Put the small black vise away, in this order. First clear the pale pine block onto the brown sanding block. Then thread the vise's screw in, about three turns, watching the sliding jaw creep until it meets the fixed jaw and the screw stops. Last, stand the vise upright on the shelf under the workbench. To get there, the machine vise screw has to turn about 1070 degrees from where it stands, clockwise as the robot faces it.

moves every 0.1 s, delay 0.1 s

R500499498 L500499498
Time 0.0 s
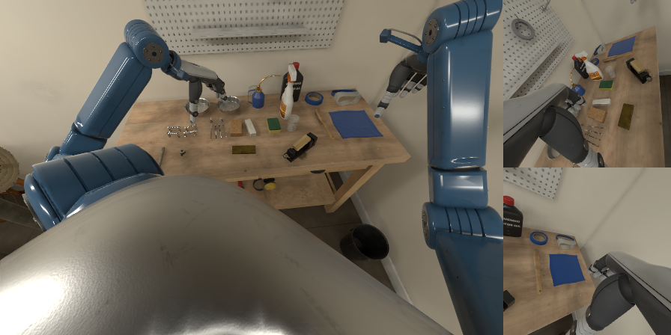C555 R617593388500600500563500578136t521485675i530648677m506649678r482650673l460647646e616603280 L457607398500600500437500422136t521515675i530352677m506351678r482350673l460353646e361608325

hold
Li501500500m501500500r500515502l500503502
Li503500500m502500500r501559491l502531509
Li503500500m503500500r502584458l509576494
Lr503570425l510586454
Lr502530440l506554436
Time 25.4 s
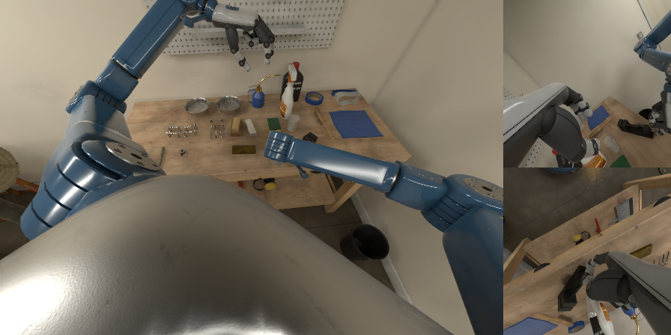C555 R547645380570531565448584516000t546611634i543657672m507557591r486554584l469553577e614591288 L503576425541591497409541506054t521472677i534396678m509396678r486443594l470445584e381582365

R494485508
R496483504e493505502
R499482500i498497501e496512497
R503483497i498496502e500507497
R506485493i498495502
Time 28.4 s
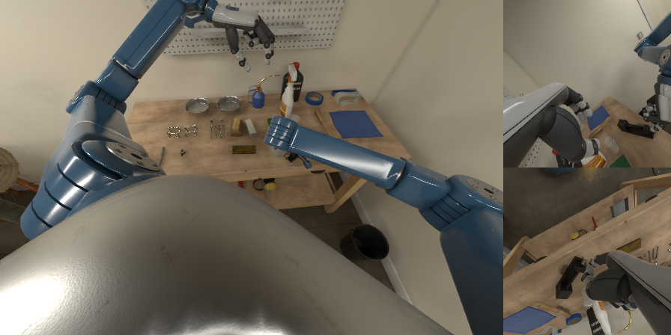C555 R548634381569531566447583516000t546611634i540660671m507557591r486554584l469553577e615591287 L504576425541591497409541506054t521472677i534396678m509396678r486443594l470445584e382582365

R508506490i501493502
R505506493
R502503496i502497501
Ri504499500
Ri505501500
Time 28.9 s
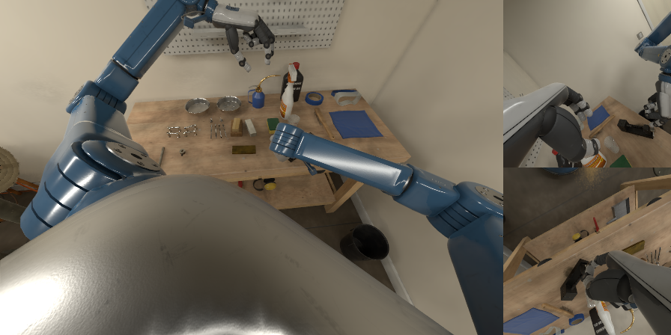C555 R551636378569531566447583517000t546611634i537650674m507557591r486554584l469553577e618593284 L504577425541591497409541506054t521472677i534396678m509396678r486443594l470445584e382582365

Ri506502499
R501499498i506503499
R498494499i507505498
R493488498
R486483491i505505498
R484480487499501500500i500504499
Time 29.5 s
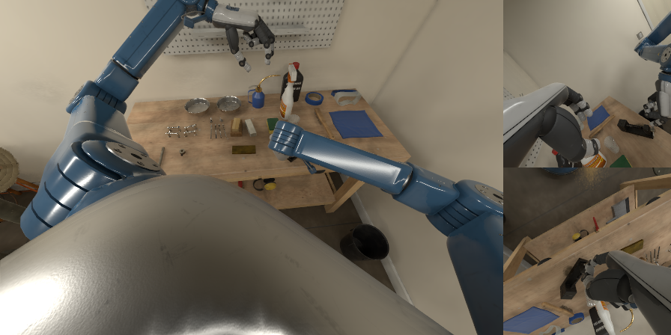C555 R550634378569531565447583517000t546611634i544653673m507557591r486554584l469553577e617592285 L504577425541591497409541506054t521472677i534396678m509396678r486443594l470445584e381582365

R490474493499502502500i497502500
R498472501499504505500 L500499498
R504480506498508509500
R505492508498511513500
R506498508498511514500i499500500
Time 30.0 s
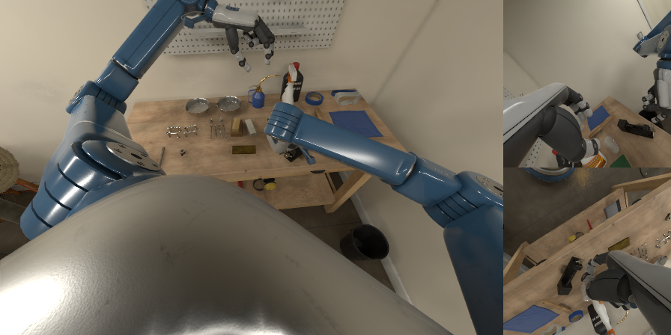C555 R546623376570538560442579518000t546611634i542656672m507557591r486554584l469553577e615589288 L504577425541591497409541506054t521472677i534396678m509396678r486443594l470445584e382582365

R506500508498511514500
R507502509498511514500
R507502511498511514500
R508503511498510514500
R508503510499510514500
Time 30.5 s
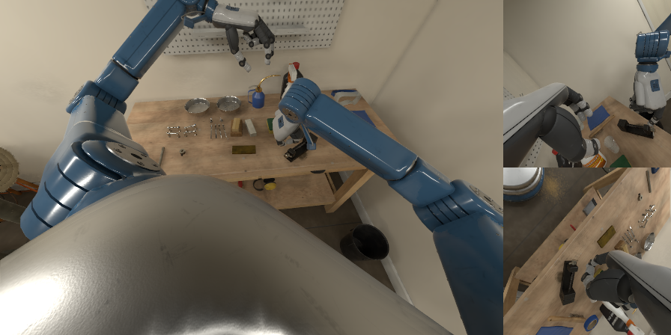C555 R549625381568560543427563529000t546611634i541656672m507557591r486554584l469553577e613595286 L504577425541591497409541506054t521472677i534396678m509396678r486443594l470445584e381582365

R508504509499510514500
R509503510498510513500 L500498498
R509503510498510513500
R508503510498511514500
R508504508498511514500
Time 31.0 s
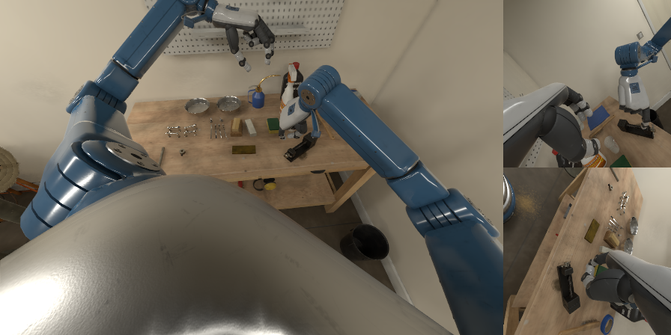C555 R553628386557578527420544541000t546611634i541656672m507557591r486554584l469553577e611601284 L504576425541591497409541506054t521472677i534396678m509396678r486443594l470445584e381582365

R508504508499510514500
R509505509499510514500
R510505509498511514500
R509505509498511514500
R509505509499510514500
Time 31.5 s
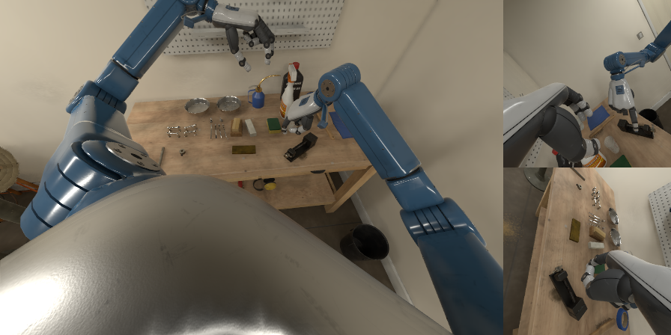C555 R556632391538592513421525556000t546611634i541656672m507557591r486554584l469553577e610607282 L504576425541591497409541506054t521472677i534396678m509396678r486443594l470445584e381582365

R509505508499510514500
R509505507498511513500
R508505507498511513500
R508505507498510512500
R507504507499508511500
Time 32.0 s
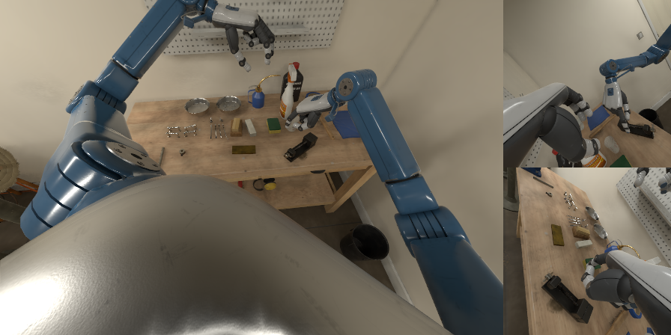C555 R560636396514599503430508571000t546611634i541656672m507557591r486554584l469553577e608613279 L503576425541591497409541506054t521472677i534396678m509396678r486443594l470445584e381582365

R505503505500506509500
R504502502500505506500
R503500500500503503500
hold
hold
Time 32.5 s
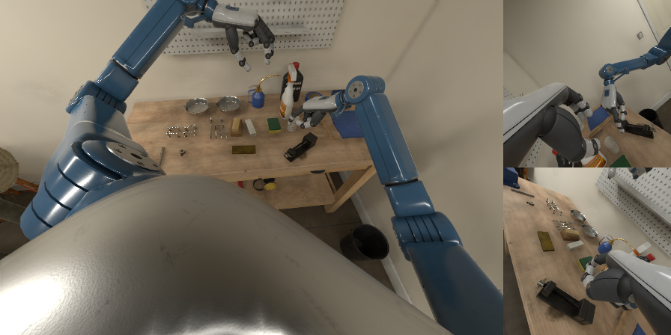C555 R562638398500600499437500578000t546611634i541656672m507557591r486554584l469553577e606616278 L503576425541591497409541506054t521472677i534396678m509396678r486443594l470445584e381582365

hold
Rt500496506i499499501m500499503
Rt498473527i497497503m500495520r500500501
Rt490434543i495492505m500522565r500500502l501500502
Rt484402536i494490505m501562580r500502507
Rt482411516i496495502m502590559r500501506l501502506
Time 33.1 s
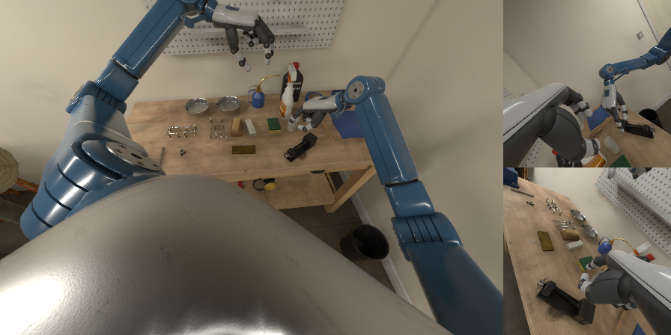C555 R562638399500600500437500578000t544583662i538654675m507554619r486554585l469553578e607616278 L503577425541591497409541506054t521472677i534396678m509396678r486443594l470445584e381582365

Rt485443499m502569521
Rt490470494m501534501r500501502
Rt495485496m500512499r500501502l500501502
Rt498492498r500501502
Rr500501502
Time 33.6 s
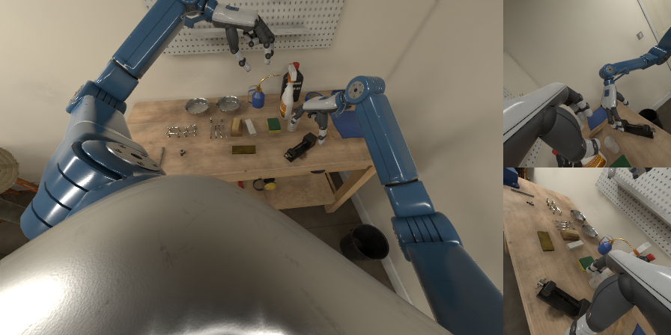C555 R562638399500600500437500578136t522487676i534649677m509647678r486556591l469555584e607616278 L503576425541591497409541506054t521472677i534396678m509396678r486443594l470445584e381582365

Rr500501502l501500500
Rt500501500i500496501m500499500
R500503498t500504501i500493501m500496500
R500510499t500507502i500491501m500493500
R500515499t500509501i500490500m500490500
R499516499t500511501i500490500m500489500
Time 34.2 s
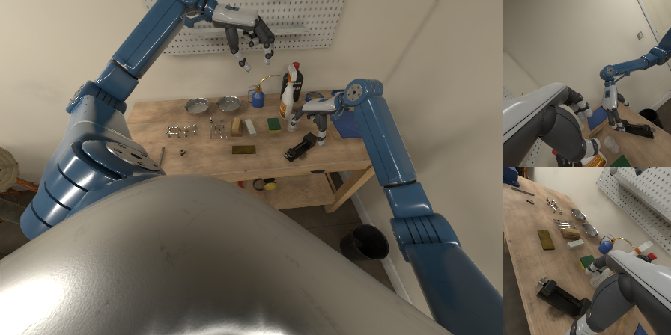C555 R562641399500600500437500578131t521489677i534639678m509643678r486557594l470556585e606617277 L503576425541591497409541506054t521472677i534396678m509396678r486443594l470445584e381582365

R499516498t500511500i500490500m500489500
R499516498t500510500i500490500m500490500
R500515498t500510500i500490500m500490500
R500513499t500510500i500490500m500489500
R501512499t500510500i500490500m500489500
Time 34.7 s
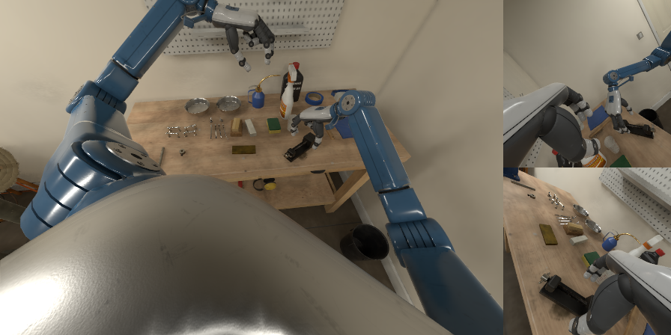C555 R561650399500600499437500578096t521507677i534622678m509626678r486557594l470556585e605620275 L503576425541591497409541506054t521472677i534396678m509396678r486443594l470445584e381582365

R501512499t500509500i500489500m500489500
R501512499t500509500i500489500m500489500
R500511499t500509500i500489500m500489500
R499511498t500509500i500489500m500489500
R499510498t500510500i500489500m500490500
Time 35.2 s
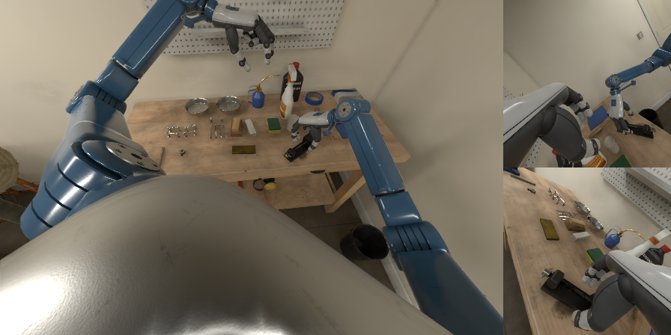C555 R561657399500600500437500578064t521521677i534605678m509608678r486557594l470556585e604623274 L503576425541591497409541506054t521472677i534396678m509396678r486443594l470445584e381582365

R500506498t500510500i500489500m500490500
R500501498t500511500i500489500m500489500
Rt500511500i500494500m500489500
Rt500505500i500494500m500495500
Rt500505500i500494500m500495500
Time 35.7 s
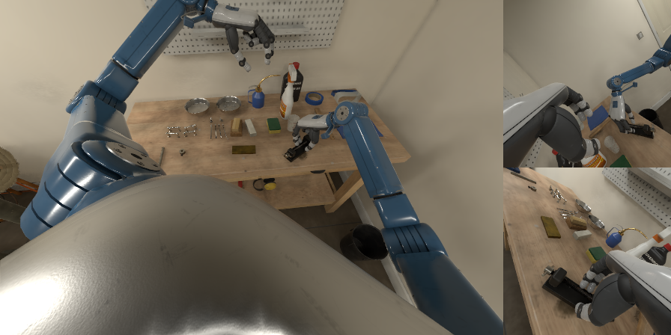C555 R561660399500600500437500578032t521537677i534590678m509591678r486557594l470556585e603624273 L503576425541591497409541506054t521472677i534396678m509396678r486443594l470445584e381582365

Rt500506500i500494500m500495500
Rt500507500i500493500m500495500
Rt500507500i500494500m500495500
Rt500507500i500493500m500495500
Rt500507499i500498499m500495499
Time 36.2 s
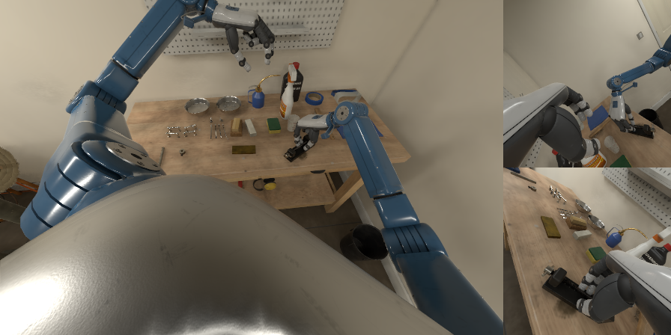C555 R561660399500600500437500578015t522546677i534581679m509584678r486557594l470556585e603624273 L503577425541591497409541506054t521472677i534396678m509396678r486443594l470445584e381582365

Rt500507499m500494500
Rt500506500m500495500
Rt500502499i499496499m500500499
Rt501511496i498491498m500496497r500501497l500500498
Rt502520492i497487496m499491494r500500496l501500496
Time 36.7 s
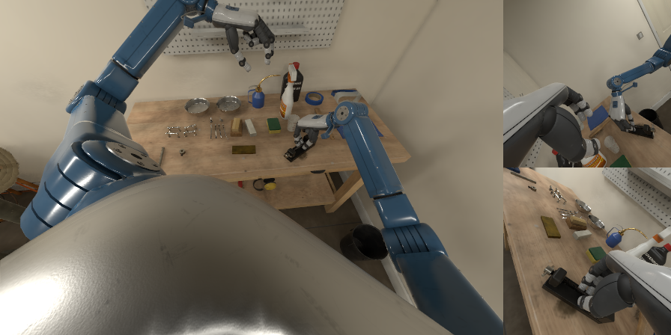C555 R561660399500600500437500578007t522551677i534580678m509581678r486557594l470556584e603624273 L503576425541591497409541506054t521472677i534396678m509396678r486443594l470445584e381582365

Rt502525491i497486495m499488494r500500496
Rt502523491r500500496l501501496
Rt502523491i497486494r500500496l501501496
Rr500500496
Ri497486495r500501496l500501497
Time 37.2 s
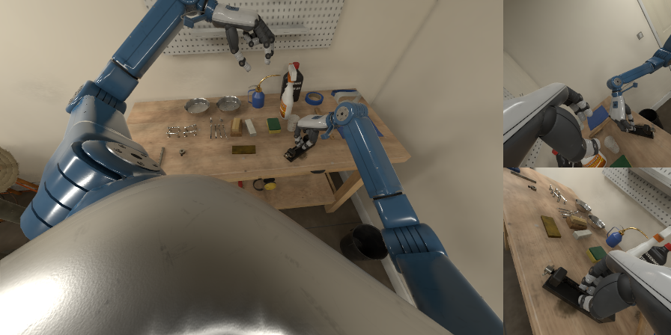C555 R561660399500600500437500578003t522554676i533578678m509579677r486557587l470557578e603624273 L503576425541591497409541506054t521472677i534396678m509396678r486443594l470445584e381582365

Rr500501496l500501497
hold
R500496499r499501497l500501497
R500494499
hold
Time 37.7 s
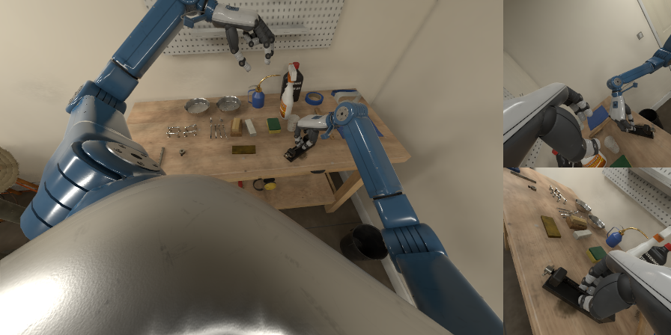C555 R561660399500600500437500578003t522554676i533578678m509579677r486558582l470558574e603624273 L503576425541591497409541506054t521472677i534396678m509396678r486443594l470445584e381582365

Rr500502498l500501499
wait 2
R500497499r499502499
R499499499
R499501498
R500503498
hold
R500501498
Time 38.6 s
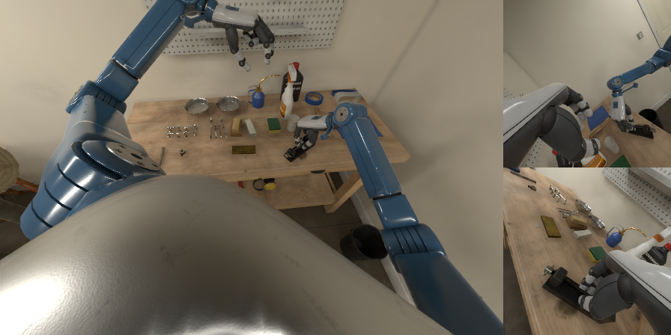C555 R561661399500600500437500578002t521554676i533577678m509578677r485561579l469560572e603625273 L503576425541591497409541506054t521472677i534396678m509396678r486443594l470445584e381582365

R500496498
R500490499
R500484499
R500477499
R500473499
R499475498501500500500
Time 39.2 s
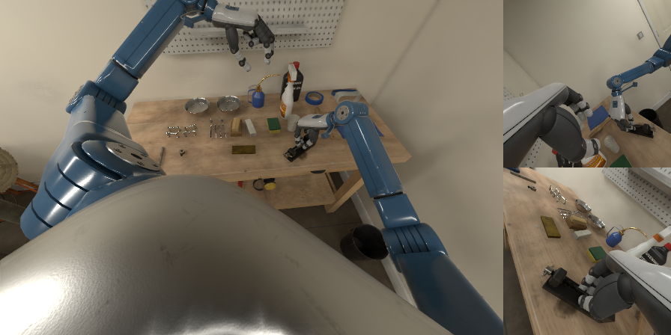C555 R561659398500600499437501578003t521553676i533577678m509579677r485561579l469560572e603624272 L503577425541591497409541506054t521472677i534396678m509396678r486443594l470445584e381582364

R499476497
hold
hold
hold
hold
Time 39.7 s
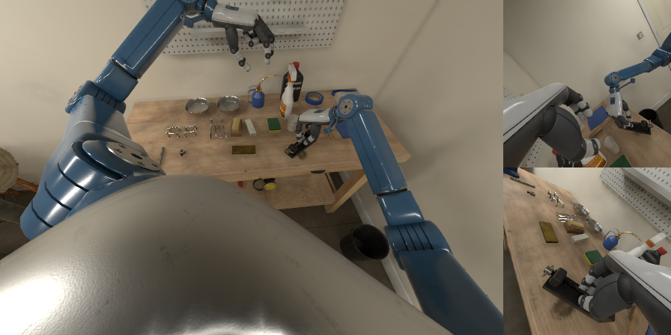C555 R561653398500600500437500578003t521553676i533577678m509579677r485561579l469560572e604622274 L503576424541591497409541506054t521472677i534396678m509396678r486443594l470445584e381582364

hold
hold
R499492497
R500492498
hold
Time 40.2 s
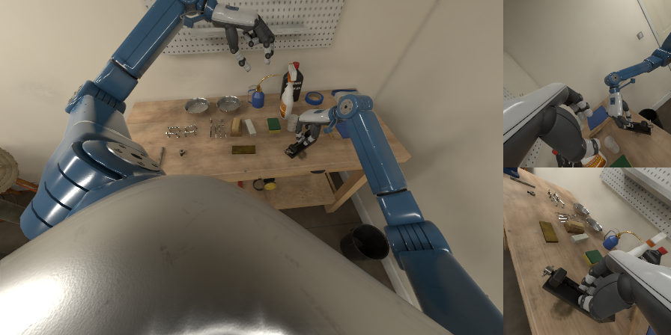C555 R561653398500600500437500578003t521553676i533577678m509579677r485561579l469560572e604622273 L503576424541591497409541506054t521472677i534396678m509396678r486443594l470445584e381582364

hold
hold
R501490490501503500500
R503490482501506500500
R507491472500510500500
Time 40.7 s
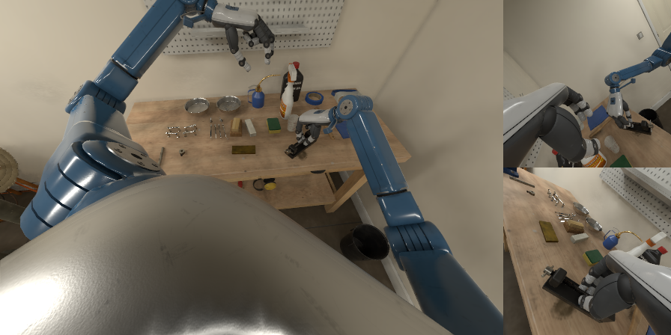C555 R561653397500600500439500579003t521553676i533577678m509579677r485561579l469560572e605623272 L503577424541591497409541506054t521472677i534396678m509396678r486443594l470445584e381582364

R510490465500513500500
R512490457499515500500
R513490452499517500500
R514490450499518500500
R513492450499518500500
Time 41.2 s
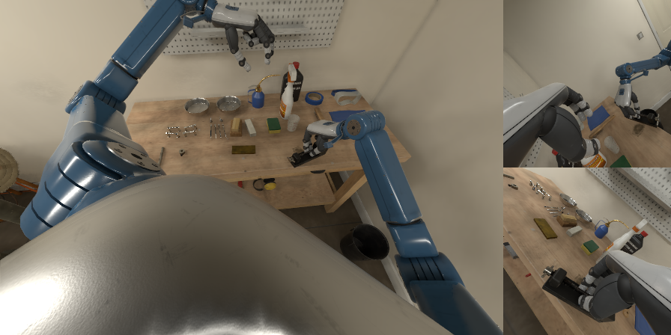C555 R566652378500600501460499592003t521553676i533577678m509579677r485561579l469560572e611634254 L503576424541591497409541506054t521472677i534396678m509396678r486443594l470445584e381582364

R513496454498518500500
R513504459498516499500
R513518467498511499500
R512532473
R512541481
